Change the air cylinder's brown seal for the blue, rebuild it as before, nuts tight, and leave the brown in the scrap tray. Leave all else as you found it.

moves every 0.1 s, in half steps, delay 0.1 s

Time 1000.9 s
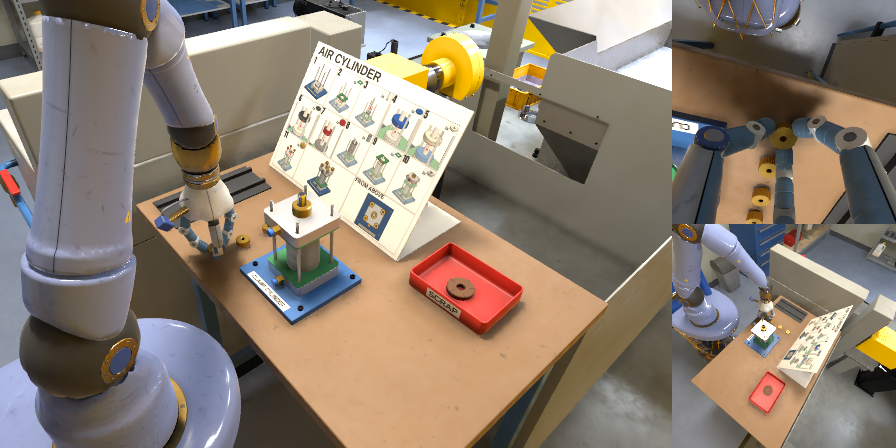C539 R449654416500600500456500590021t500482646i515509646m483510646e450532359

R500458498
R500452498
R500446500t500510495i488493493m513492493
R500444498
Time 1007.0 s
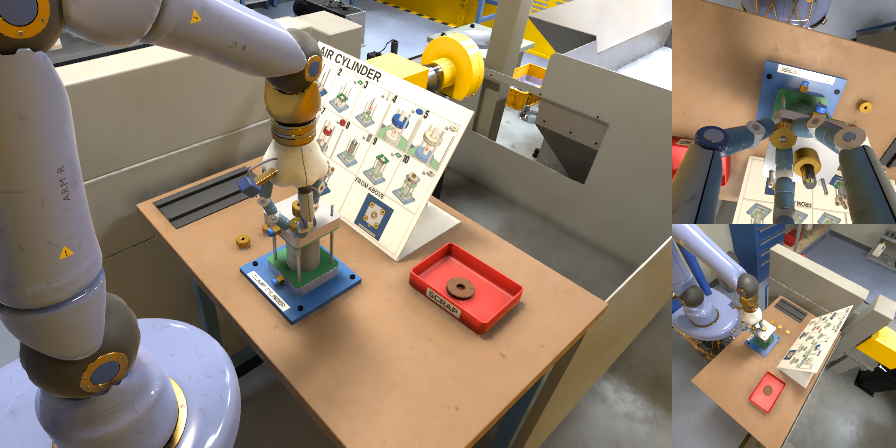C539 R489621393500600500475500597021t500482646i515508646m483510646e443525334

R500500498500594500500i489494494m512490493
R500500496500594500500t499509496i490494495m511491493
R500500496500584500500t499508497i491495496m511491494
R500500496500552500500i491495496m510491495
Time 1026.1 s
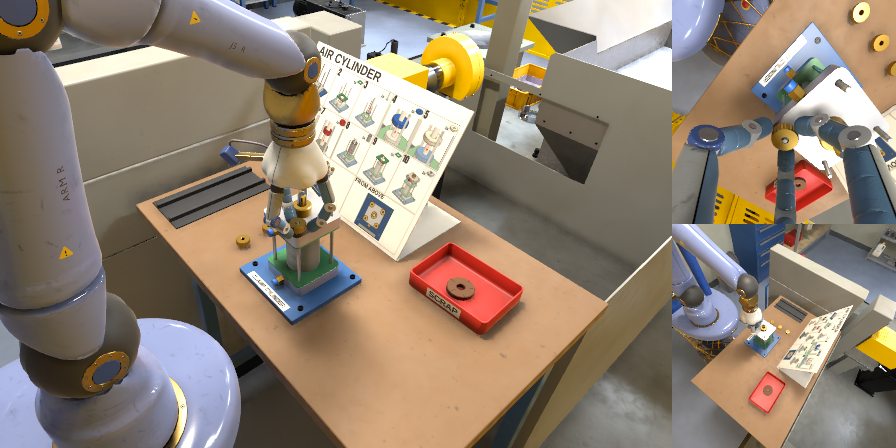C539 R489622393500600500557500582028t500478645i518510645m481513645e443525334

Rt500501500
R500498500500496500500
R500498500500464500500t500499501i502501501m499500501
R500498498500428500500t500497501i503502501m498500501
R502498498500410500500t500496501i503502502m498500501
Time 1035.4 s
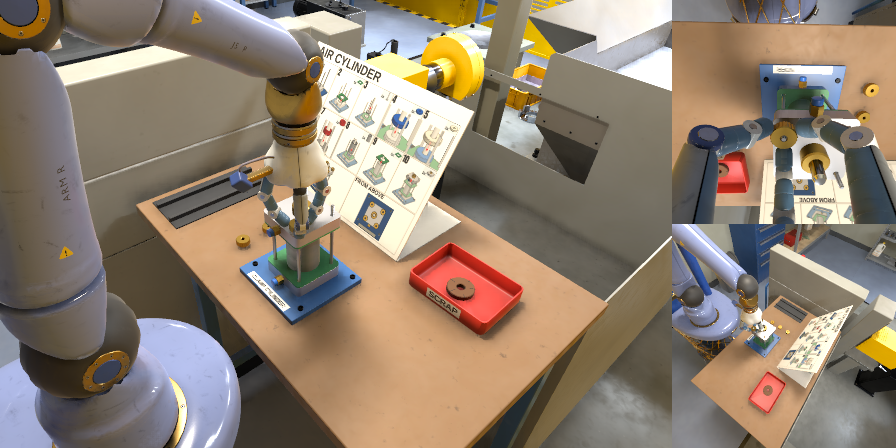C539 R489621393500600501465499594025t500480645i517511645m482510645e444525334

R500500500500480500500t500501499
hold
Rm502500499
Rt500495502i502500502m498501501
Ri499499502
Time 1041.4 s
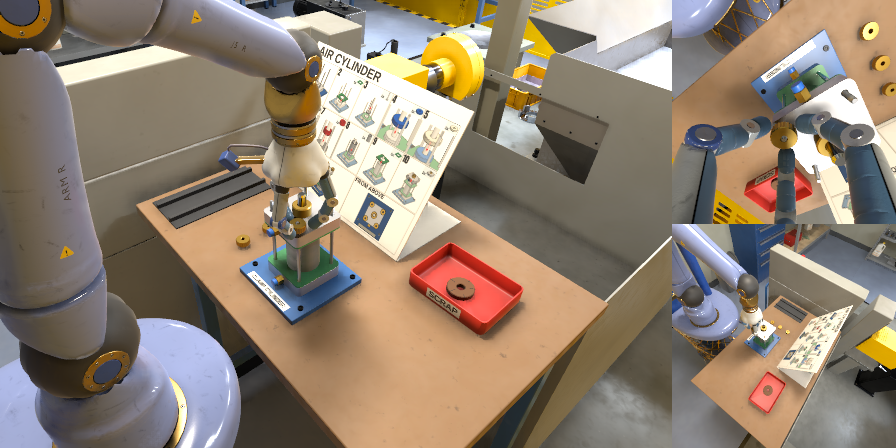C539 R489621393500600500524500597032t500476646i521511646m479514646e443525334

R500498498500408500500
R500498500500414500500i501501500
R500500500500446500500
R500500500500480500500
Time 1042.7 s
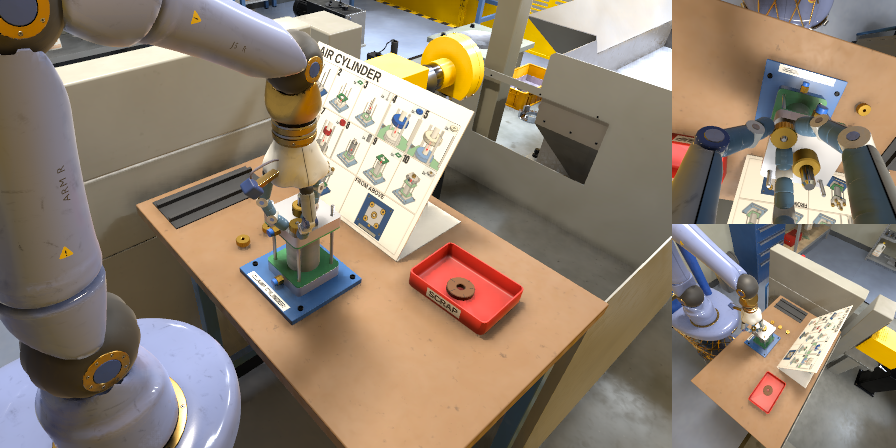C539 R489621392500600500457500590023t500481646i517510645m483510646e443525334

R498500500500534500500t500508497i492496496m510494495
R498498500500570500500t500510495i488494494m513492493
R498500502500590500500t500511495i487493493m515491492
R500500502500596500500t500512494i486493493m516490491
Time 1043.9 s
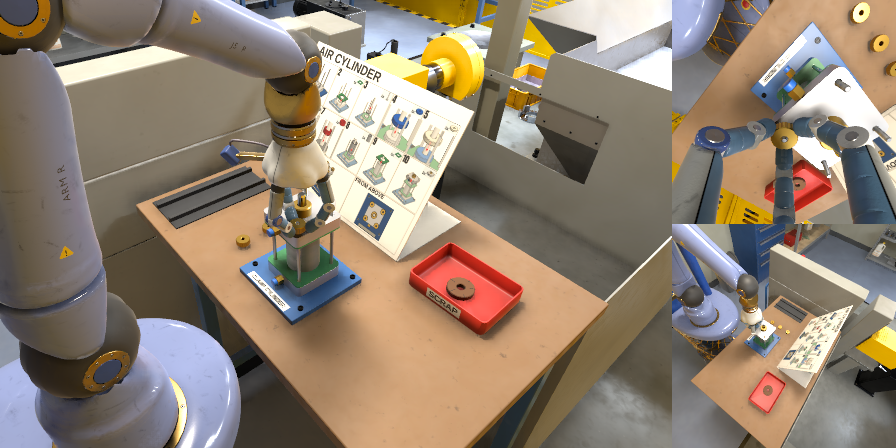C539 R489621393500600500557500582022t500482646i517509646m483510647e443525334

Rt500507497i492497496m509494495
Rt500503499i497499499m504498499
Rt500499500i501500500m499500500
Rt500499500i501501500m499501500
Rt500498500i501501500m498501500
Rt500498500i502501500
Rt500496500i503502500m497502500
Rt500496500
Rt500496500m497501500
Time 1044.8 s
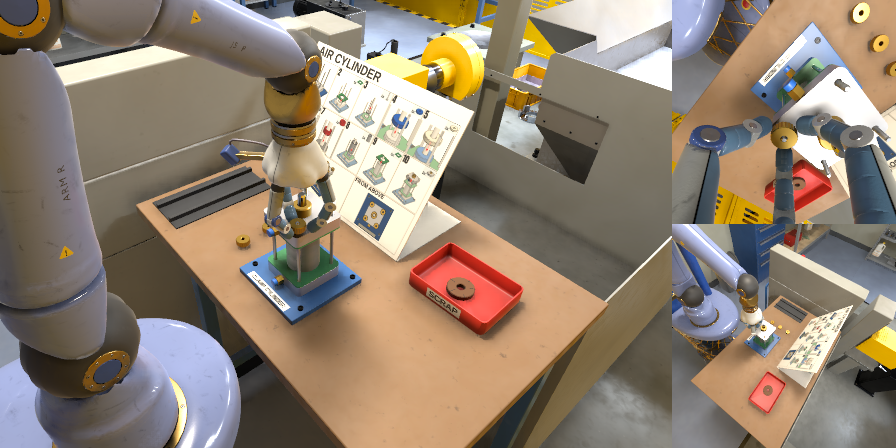C539 R489621393500600500557500582031t500477646i520511646m479512647e443525334

Ri502501501
R500500500500496500500
R500500500500466500500
R500500500500430500500i501501500
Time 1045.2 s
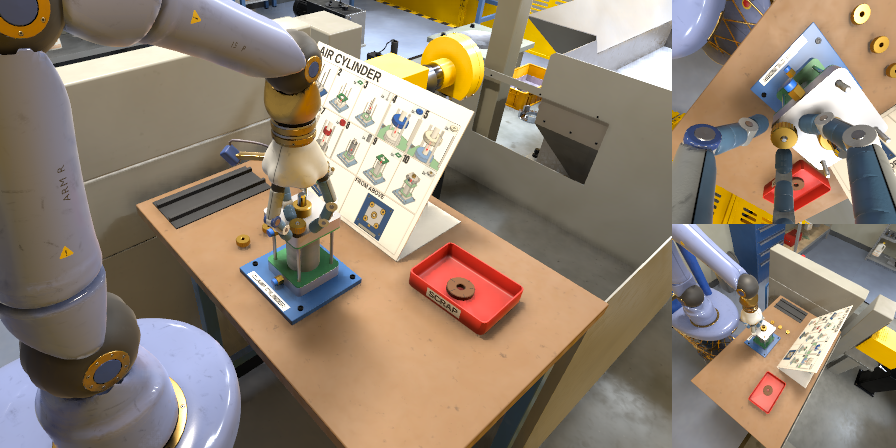C539 R489621393500600500547500588035t500474646i522512647m478512647e443525334

R500500500500410500500
R500500500500406500500
R500500500500408500500
R500500500500414500500
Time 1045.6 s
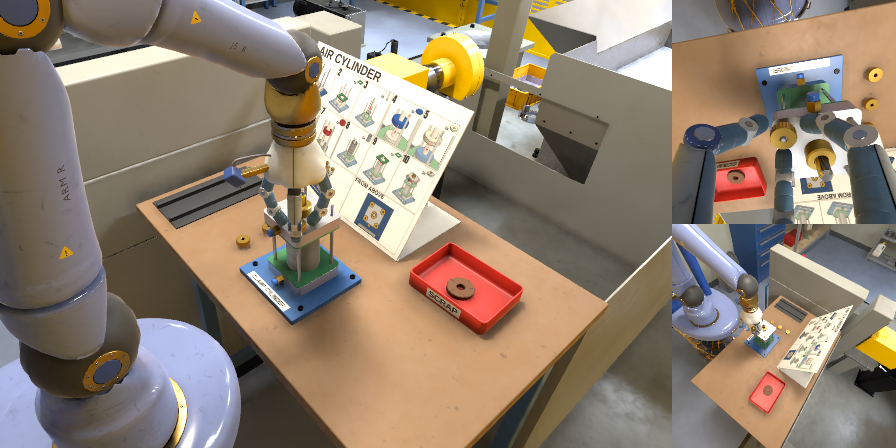C539 R489621393500600501480499598036t500474646i523513647m478512647e443525334

R500500500500446500500
R500500500500480500500
hold
hold
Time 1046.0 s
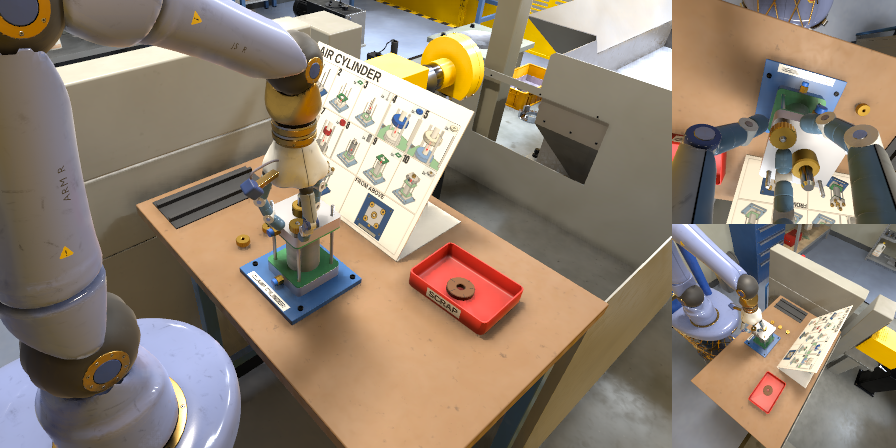C539 R489621393500600501456499590036t500474646i523513647m478512647e443525334

Rt500502500i498499500m502499500
Rt500505500i496498500m505498500
hold
Rt500505500i496498500m504498500
Rt500503499i495497498m505497498
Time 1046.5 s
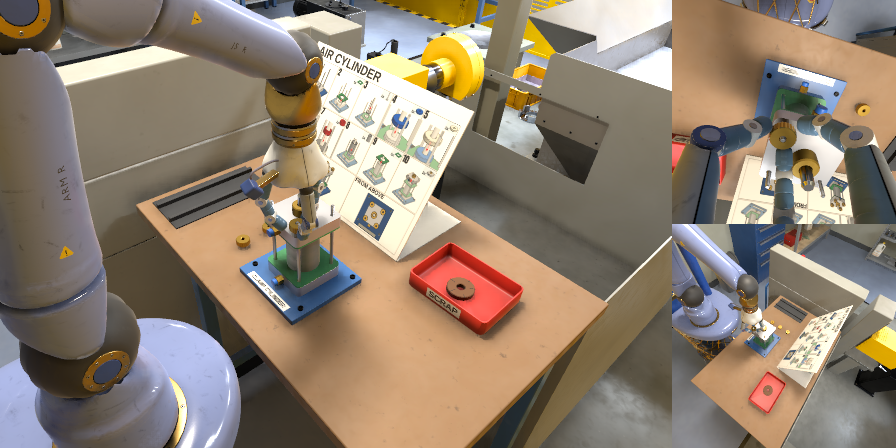C539 R489621393500600501456499590027t500479647i519511647m482511647e443525334

Rt500513494i484490491m516490491
R500500500500506500500t500520489i476486484m525485483
R500500500500536500500t500517491i481489488m521488486
R500498500500570500500t500515493i484491491m518489489
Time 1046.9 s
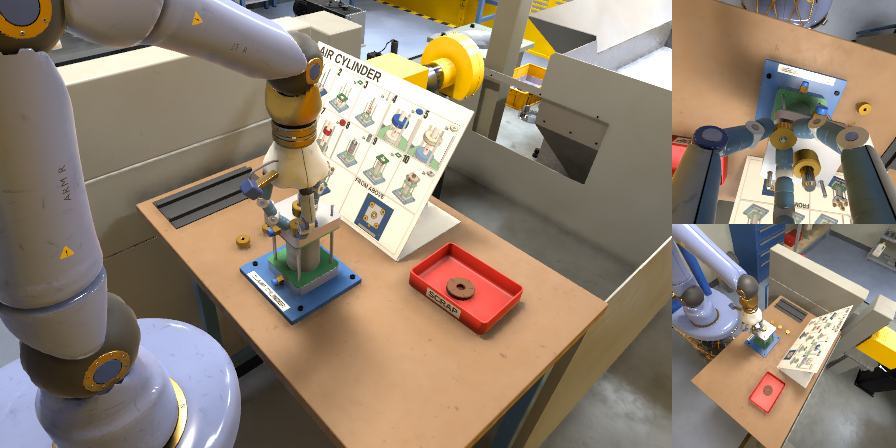C539 R489622393500600500467500594020t500481645i515508644m485510645e444525334

R498498500500588500500t500517491i480490488m520486486
R498498500500594500500t500520489i475488484m524482483
R498498500500592500500t500523487i473487481m526480479
R498496500500586500500t500524486i472486480m528479478
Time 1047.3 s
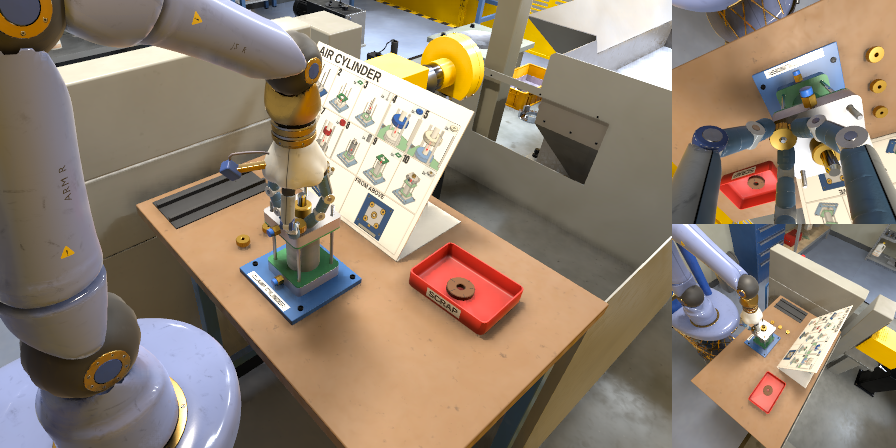C539 R489622393500600500535500594019t500482645i515507644m485511645e444525334

R498496498500556500500i472487480
Ri472487481m527479478
Rt500522487
hold
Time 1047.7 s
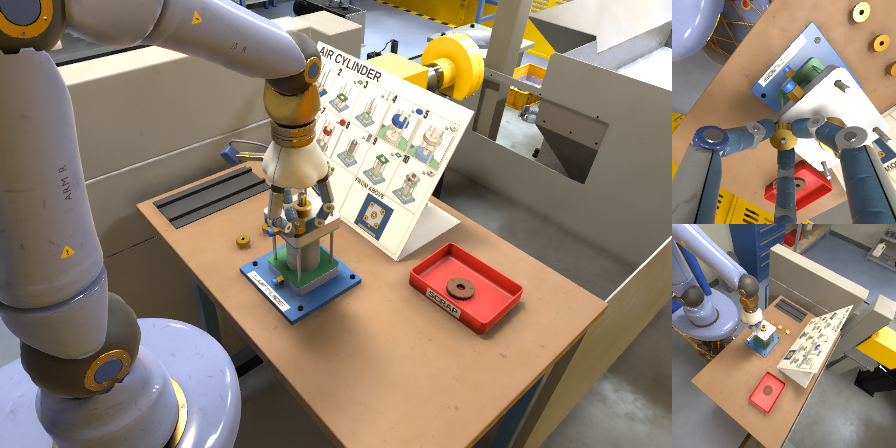C539 R489622393501600500557500582019t500482645i515508644m485511645e443525334

Rt500518491i478490486m523483484
Rt500507497i491496496m509492495
Rt500499500i500500501m500500501
Rt500499500i501500500m499500500
Rt500498499i501501499m499500499
R500500500t500498500i501501499m499500499
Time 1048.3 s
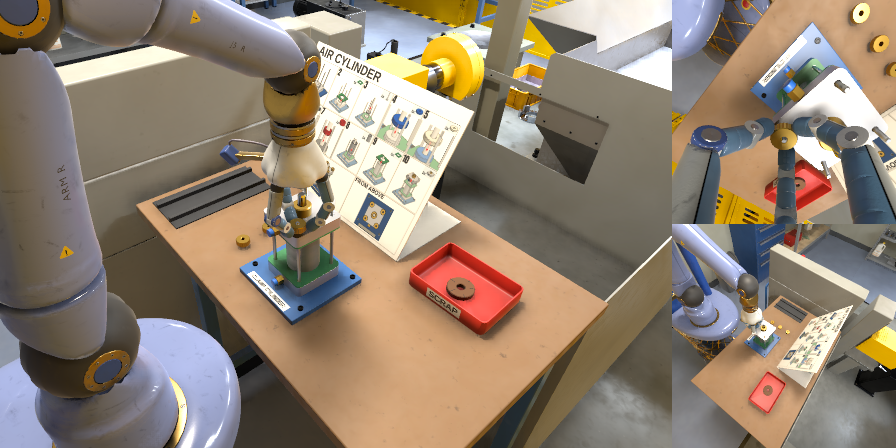C539 R489621393501600500556500583025t500480645i517509645m483513646e443525334

Rt500497500i502501499m498500499
Rt500499500
R500500500500496500500
R500500500500466500500t500499500i501501500m498501500
R500498500500430500500t500498501i502502502m498500501
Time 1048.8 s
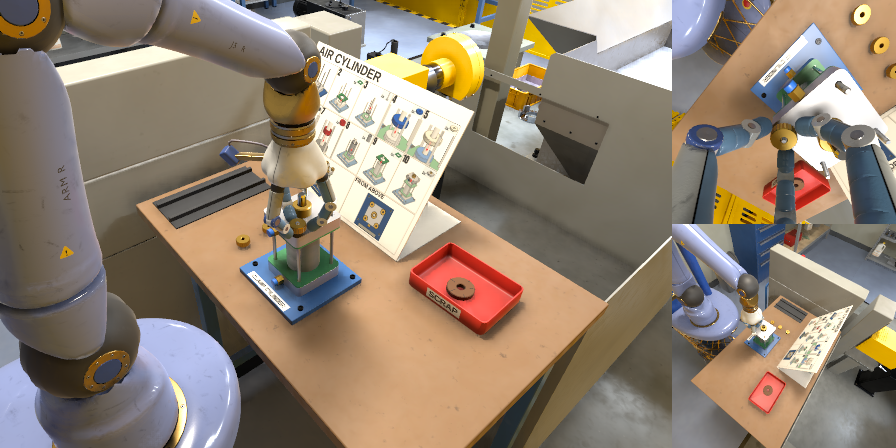C539 R489622393500600500547500588028t500478645i519510644m481513645e443525334

R502498498500412500500t500497501i503502502m497500501
R502500498500406500500t500497501
R500500500500408500500i502501501
R500500500500414500500
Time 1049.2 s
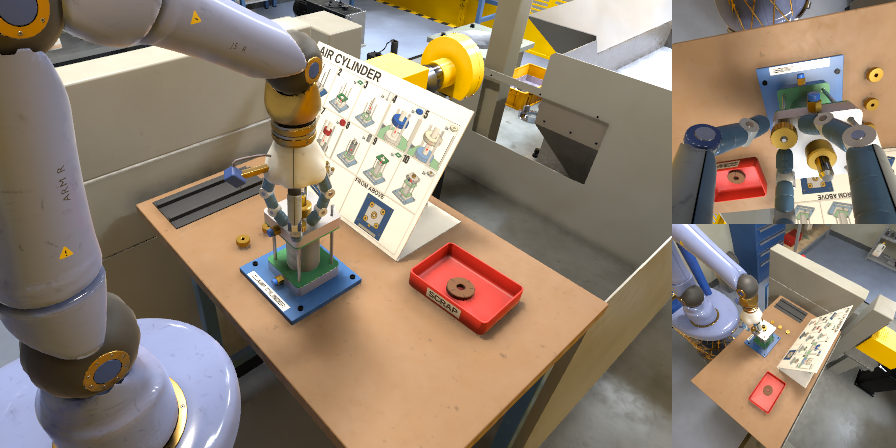C539 R489621393500600500480500598034t500475646i521512646m478513646e443525334

R500500500500444500500i501501500
hold
hold
hold
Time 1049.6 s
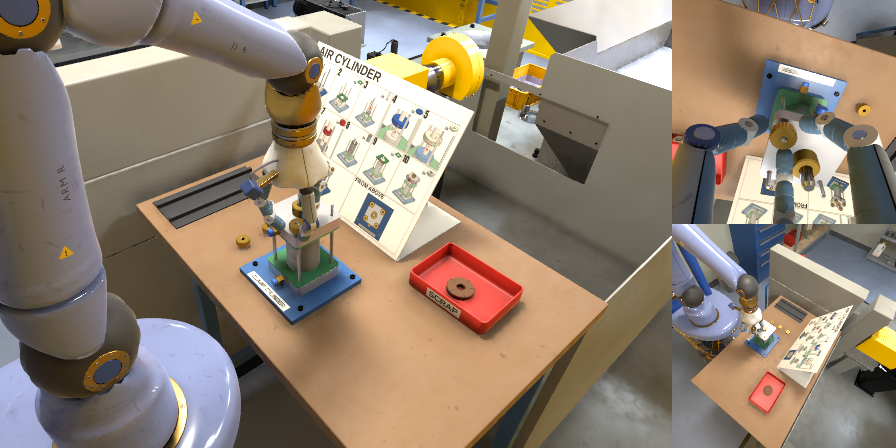C539 R489621393500600500457500590035t500475646i522513646m478513646e443525334

Rt500504500i496498500m504497500
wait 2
Rt500499500i499500500m501500500
Rt500508497i489494495m511493495
Rt500521489i474485483m526485482
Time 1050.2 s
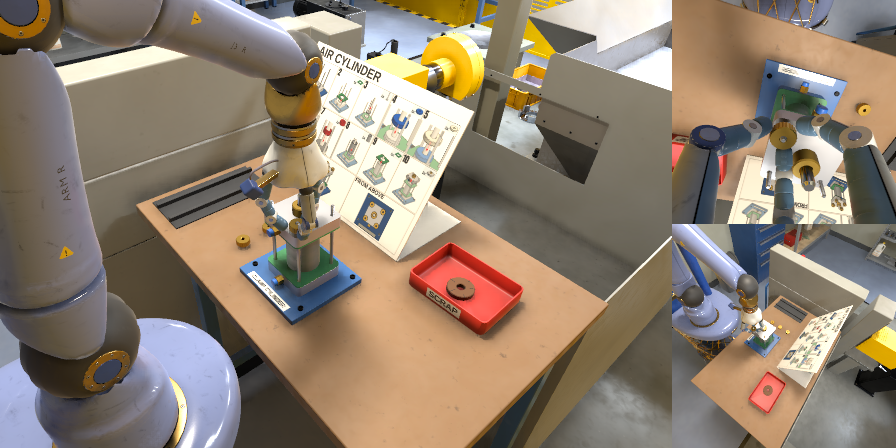C539 R489621393500600500457500590027t500478646i519511646m482511646e443525334

Rt500532480i463478468m538478467
Rt500527483i467481472m535480470
R500498500500516500500t500521488i473485480m530484479
R500498500500552500500t500519490i474487483m528486482
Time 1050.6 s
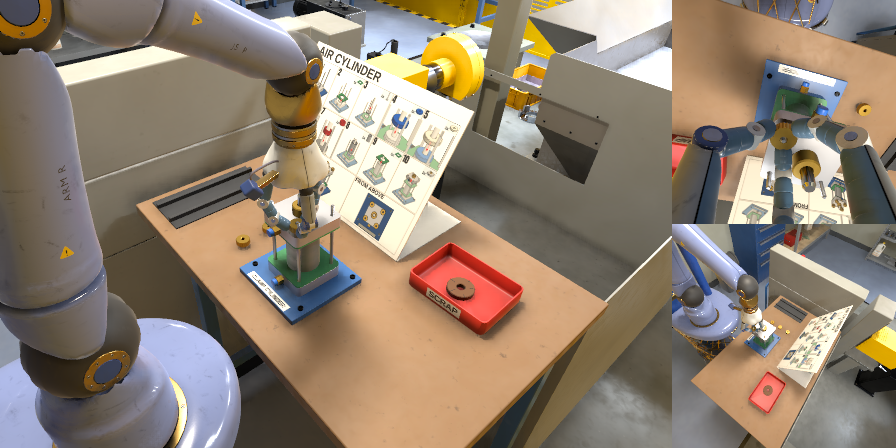C539 R489622393500600500459500591019t500483644i515508644m484509645e444525334

R500498500500582500500m527485481
R500498500500594500500t500521488i472486480m529484479
R500498500500594500500t500524486i469484476m532482475
R500498500500592500500t500526484i466483473m535481472
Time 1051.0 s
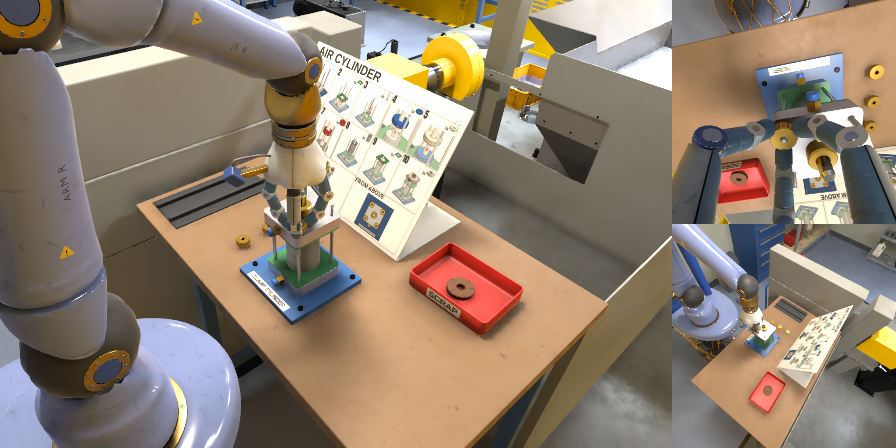C539 R489622393500600500518500598020t500483644i515508645m484509645e444525334

R500498500500572500500t500527483i465482471m536480470
R500498500500536500500
Rt500525485i467484474m534481473
Rt500519489i472487481m528485480
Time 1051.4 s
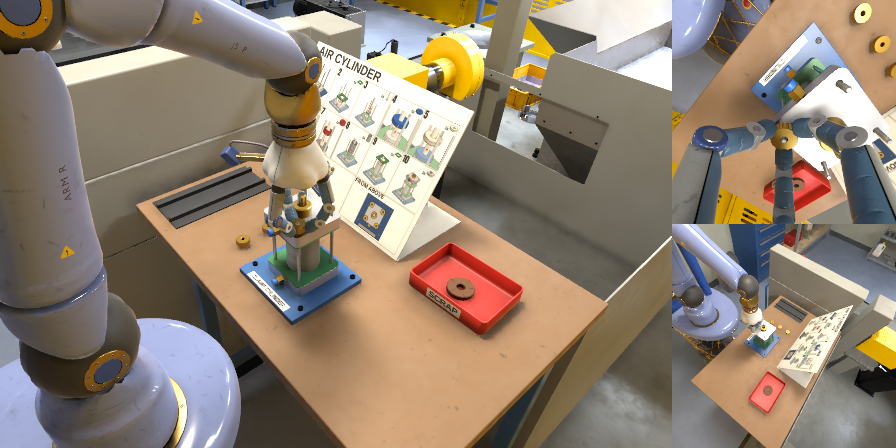C539 R489622393500600500557500582019t500483644i515508645m484509645e444525334

Rt500517491i475489484m525486483
Rt500510495i485493492m515492492
Rt500501500i498499500m502499500
Rt500499500i501500500m499500500
Ri501500500m499500500
Rt500499499i501500499m499500499
Rt500498499i501501499m499501499
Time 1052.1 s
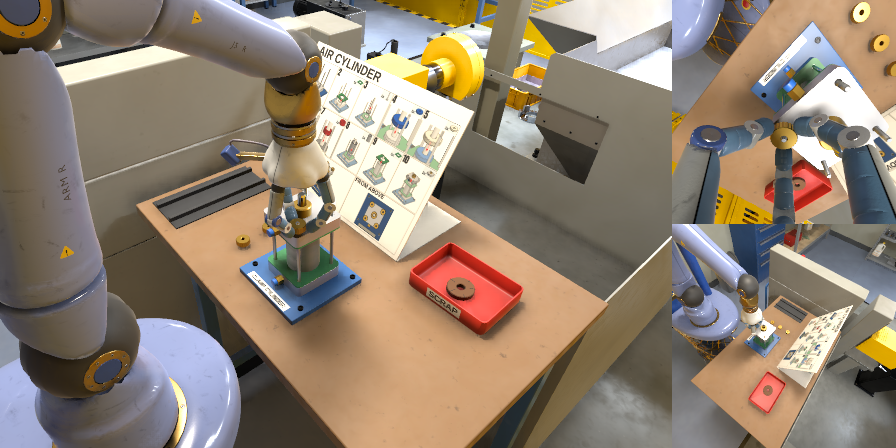C539 R489622393500600500557500582026t500479644i518510645m481511645e444525334

hold
Rt500499500
R500500500500484500500i501501500m499501500
R500500500500446500500t500498501i502502501m498501501
R500500500500418500500t500497502i503502502m497501501
R500498498500408500500t500497502m498501501
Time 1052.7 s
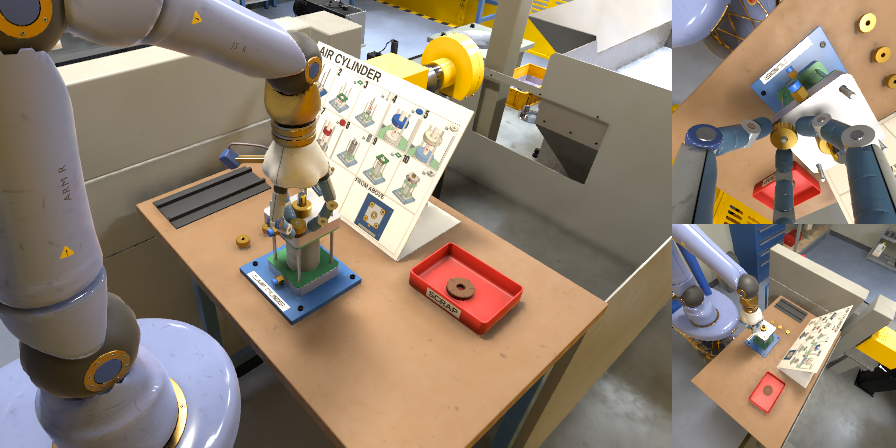C539 R489622393500600500532500595029t500478645i520511645m480512646e444525334

R500498498500406500500t500498501i502501501m498501501
R500500500500408500500t500499500
R500500500500428500500t500499500i501501500
R500500500500464500500
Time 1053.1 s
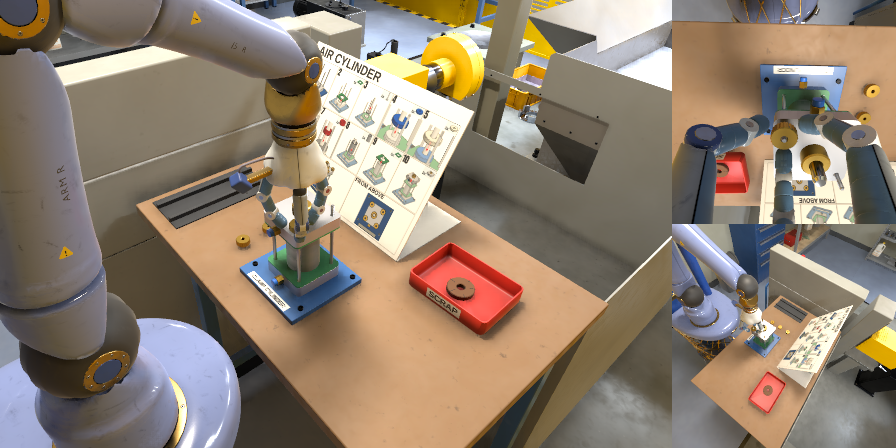C539 R489622393500600500465500594034t500475646i522512646m478512647e443525334

hold
hold
Rt500501500i498499500m502499500
R500498500t500504500i496498500m504498500
Rm505498500
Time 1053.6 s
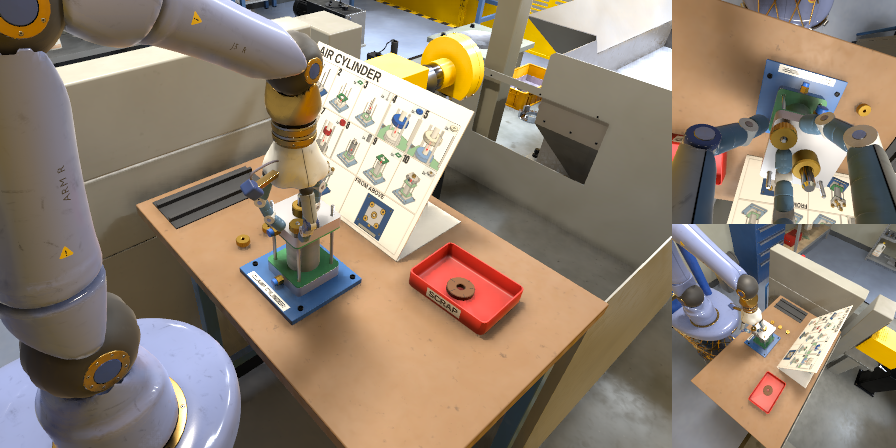C539 R489621392500600500457500590032t500476646i521512646m479512647e443525334

Rt500504500i496498500m504498500
R500500500t500502499i496498498m504498498
Rt500514494i482490490m518489490
Rt500519490i476486485m524486484
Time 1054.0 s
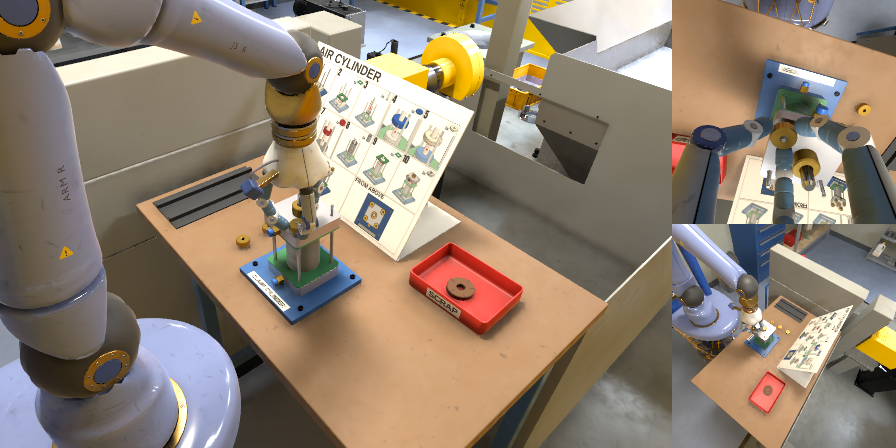C539 R489622393500600500457500590022t500481645i516510645m484510646e443525334

Rt500516492i480488488m522487487
R500498500500504500500t500518490i477486485m524486484
R500498500500536500500t500518491
R498498500500570500500i478486486
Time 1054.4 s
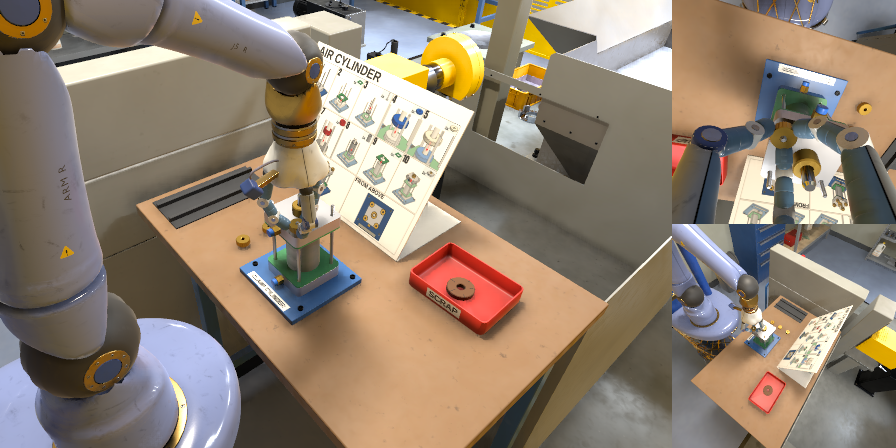C539 R489622393500600500467500594020t500481645i515509645m485509645e444525334

R498498498500588500500t500519490i476486484m525486483
R498498498500594500500t500522488i474484481m528484480
R498498498500594500500t500524486i471482478m530482477
R498498498500586500500t500525486i470482477m531481476
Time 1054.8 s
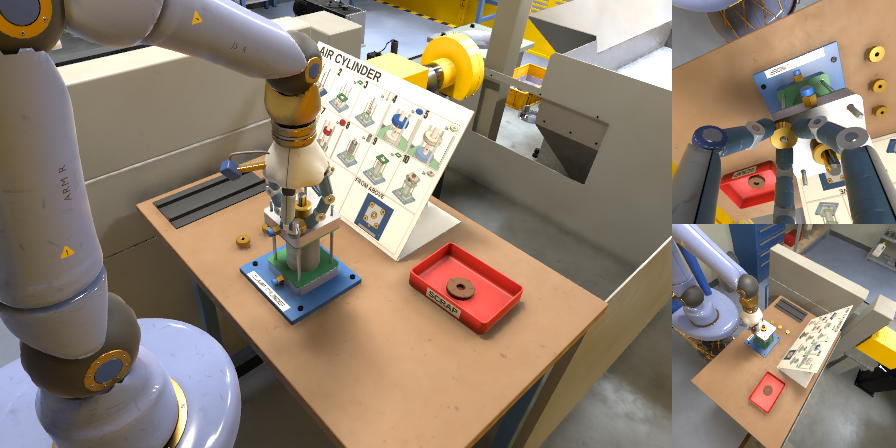C539 R489622393501600500535500594020t500482645i515509645m485509645e443525334

R498498498500554500500t500524486m530481476
R498498498500520500500t500523487i471482478m530482477
hold
Rt500522487i472482479m529483478
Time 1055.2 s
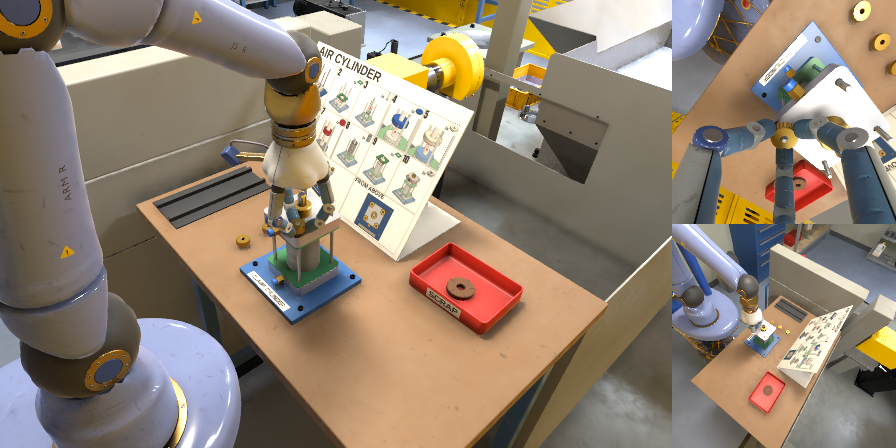C539 R489622393501600500557500582020t500482645i515510645m485509645e443525334

Rt500518490i477485484m524485483
Rt500507497i490494495m510494495
Rt500499500i500500501m500500501
Rt500499500i501500500m499500500
Rt500498500i501500500m499500500
Rt500498500i501500499m499500499
Rt500497500i502501499m498501499
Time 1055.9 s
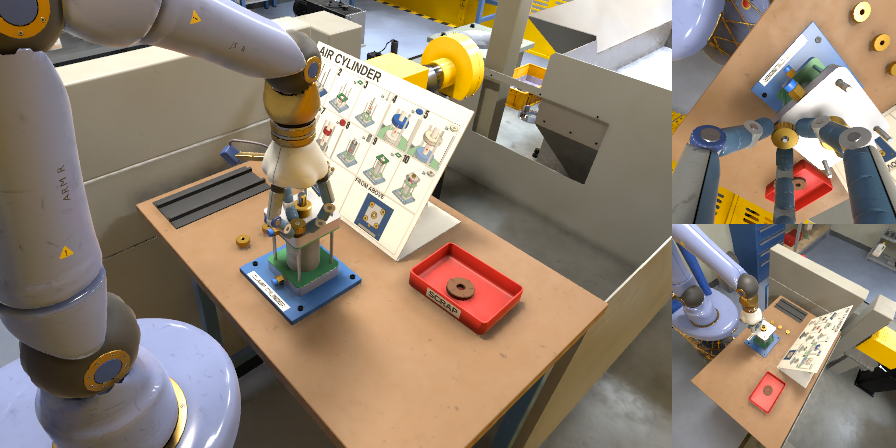C539 R489621393501600500557500582025t500480645i517512646m482511646e443525334

Rt500499500
hold
Rt500499500i501500500m498501500
R500500500500496500500t500498501i502500501m498501501
R500500500500466500500t500497501i503500501m498501501
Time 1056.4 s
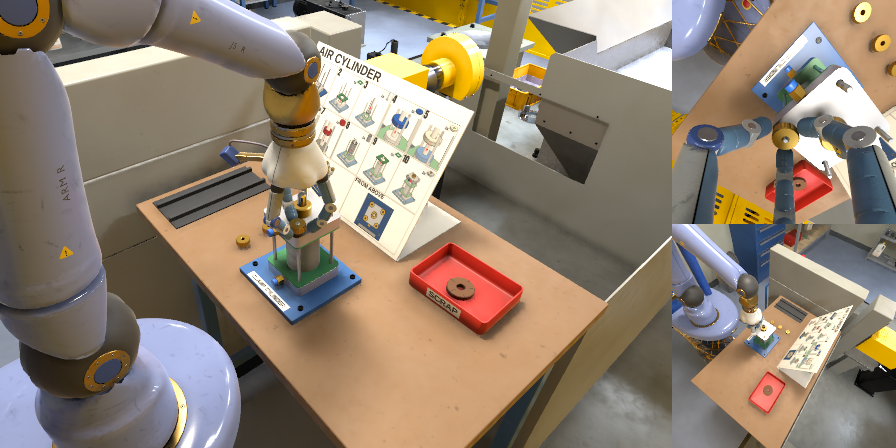C539 R489622392501600500556500583029t500478645i519512645m480512645e443525334

R500500500500430500500t500497501m498500501
R500500500500410502500i502501501
R500500500500406502500m499500500
R500500500500408500500
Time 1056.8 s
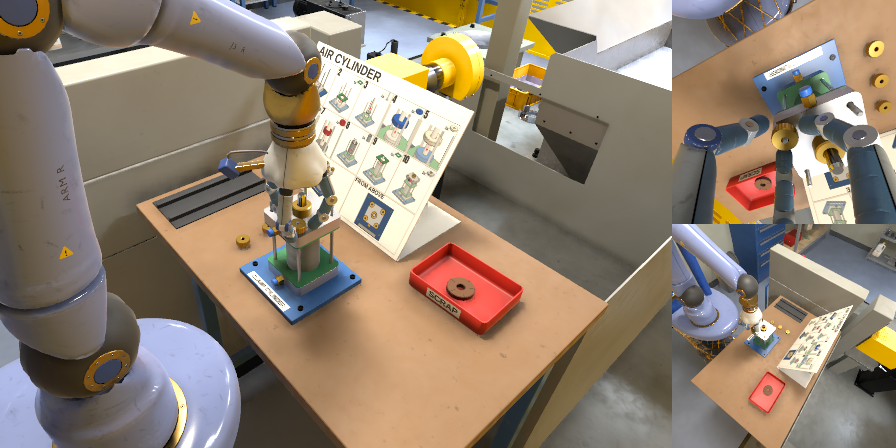C539 R489622392500600500506500600034t500475646i522513646m478512646e444525334

R500498500500414500500
R500498502500444500500
hold
R500500500
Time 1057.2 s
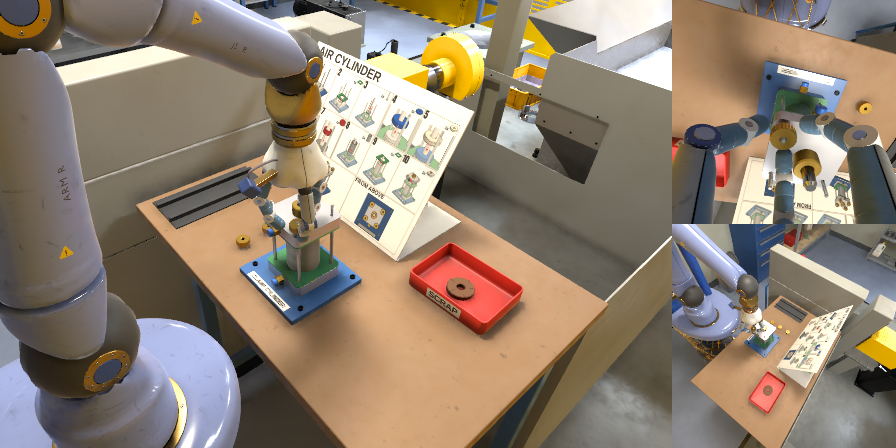C539 R489622393500600500457500590035t500475646i522513646m478513646e444525334

hold
Rt500502500i499499500m501499500
Rt500504500i496497500m504498500
Rt500504500
Rt500504500i496498500m504498500
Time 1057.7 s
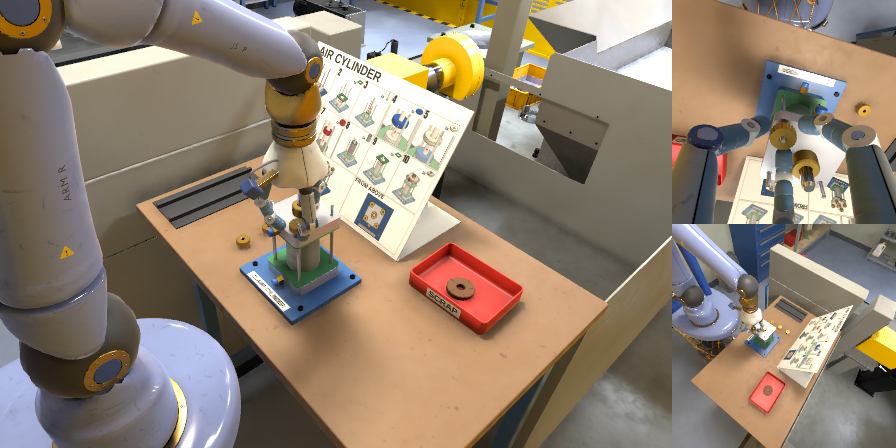C539 R489622393500600500457500590028t500478646i519511646m481511646e444525334

Rt500503499i496498498m504498498
Rt500514493i482490490m518490490
Rt500519490i477487485m524486485
Rt500516492i481489489m521487488
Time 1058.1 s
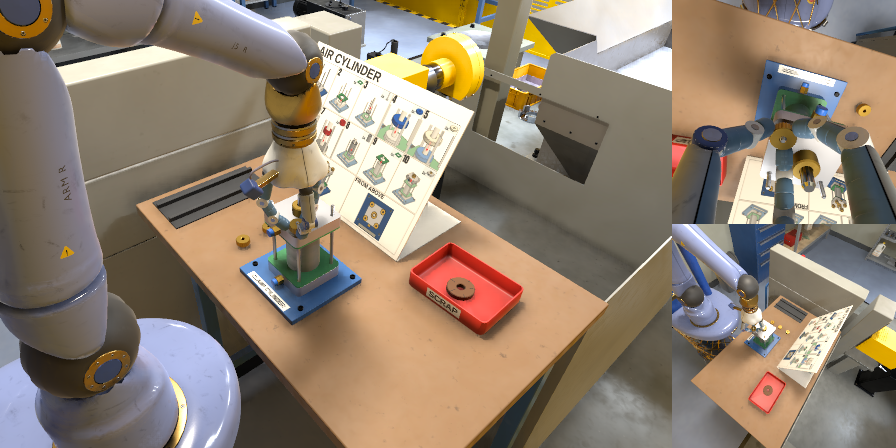C539 R489622393500600500457500590020t500482645i514508644m484510645e444525334

R500498500500504500500t500519490i478487485m525485484
R500498500500534500500m524485484
R502498500500570500500i478488486
R500500500500590500500t500520489i477488484m524484483
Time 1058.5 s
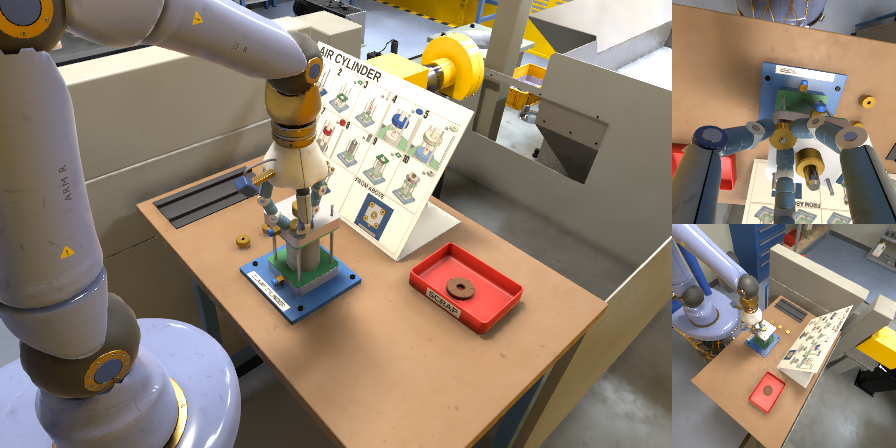C539 R489622393500600500482500598020t500482645i515508644m485510645e444525335

R500500500500594500500t500522487i473486481m526482480
R500500500500592500500t500524486i471485479m529480477
R500500500500586500500t500525485i470484477m530479475
R500500498500556500500i470484477
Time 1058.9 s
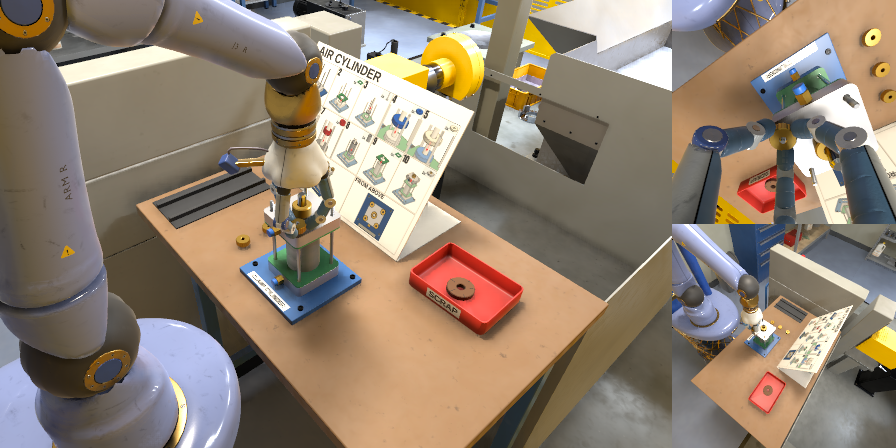C539 R489622393500600500549500587019t500482645i514508644m485510645e444525335

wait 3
Rt500515493i482491490m518487489
Rt500501499i498499499m502499499
Rt500499500i501500500m499500500
Rt500499500i501500500m499500500
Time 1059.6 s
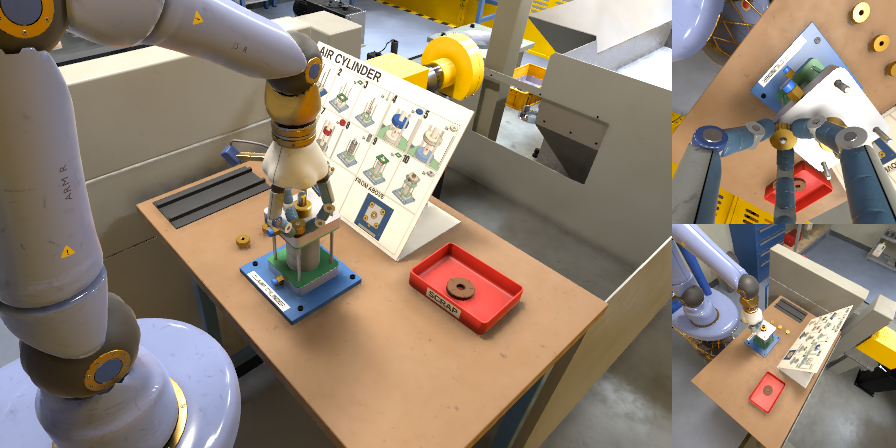C539 R489622393500600500557500582022t500481645i516509645m484511645e444525335

R500500500500500500500t500498500i501500500m499500500
Rt500498500i501501500m498501500
Rt500498500
Ri501501499
R500500500500482500500
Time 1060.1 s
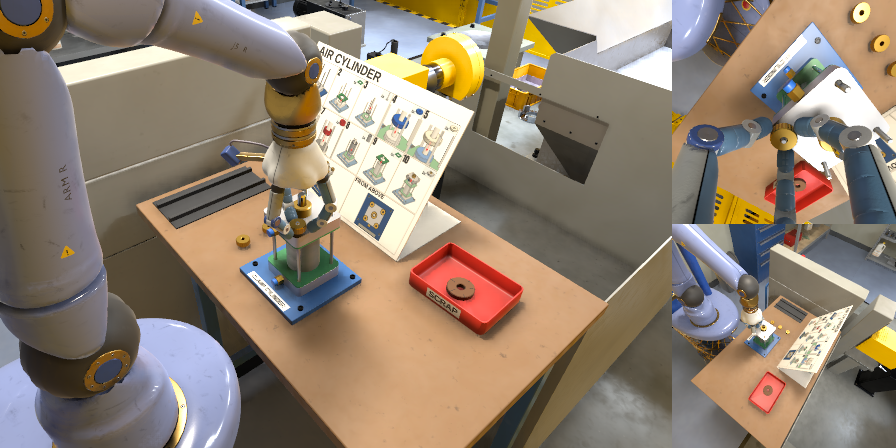C539 R489622393500600500557500582027t500478645i518510645m481513646e444525335

R500498500500446500500t500498500i503501500m498500500
R500498500500418500500t500497501i503502502
R500498498500408500500i503502502m497500501
R500498498500406500500t500498501i502502502
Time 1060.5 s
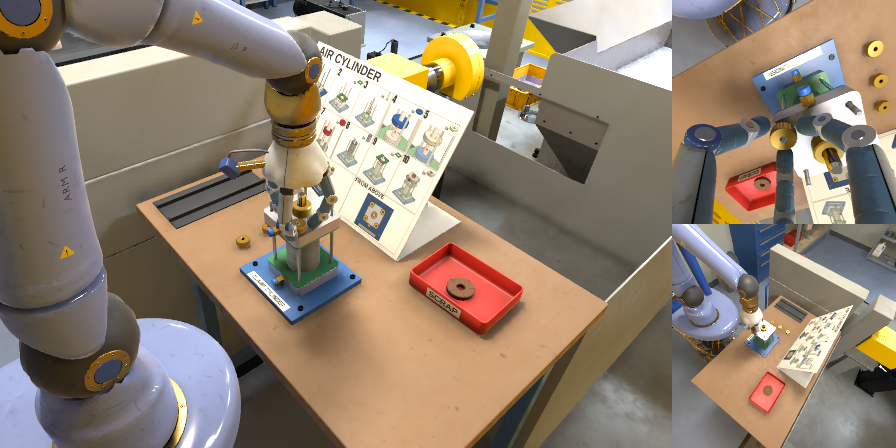C539 R489622393500600500506500600032t500476646i521512646m479513646e444525334

R502498500500408500500i502501501
R502500502500428500500
R500500500500466500500
hold
